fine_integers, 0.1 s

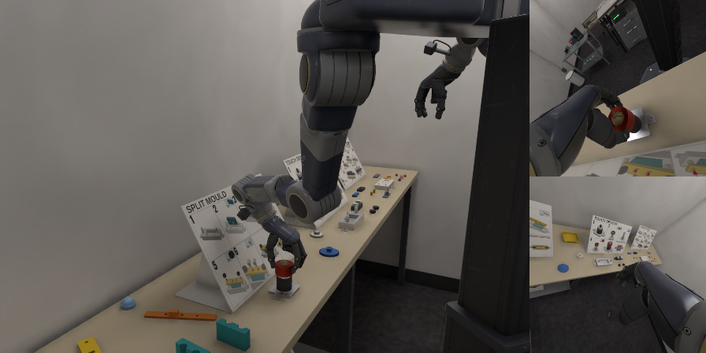R 448 -267 484, 0 0 -100, 100 0 0, 52, tips 15 13 124, 24 80 126, 6 80 125, -10 40 66, -21 39 59. L 451 166 77, 0 0 -100, 57 82 0, 44, tips 15 -16 124, 24 -75 125, 7 -76 125, -10 -40 60, -21 -39 54. Base. Camera -525 510 580, 93 -28 -23, -28 -96 0
44807,-26688,48449,-22195,-22189,4,5215,1512,1307,12440,2385,8020,12570,596,8024,12541,-995,3999,6614,-2104,3901,5930,45056,16571,7720,-9352,-29985,-36,4399,1472,-1645,12436,2446,-7510,12529,651,-7578,12491,-980,-4005,6009,-2109,-3937,5429,0,0,0

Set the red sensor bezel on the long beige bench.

44801,-26699,48465,-22206,-22196,-6,5198,1526,1294,12439,2384,7977,12570,597,8035,12539,-1019,4021,6653,-2076,3900,5930,45011,16510,7668,-2094,-31326,-40,2931,1828,-5664,11110,2179,-5477,12033,551,-5578,11891,-980,-4105,5709,-2109,-4037,5229,-1,-12,-4
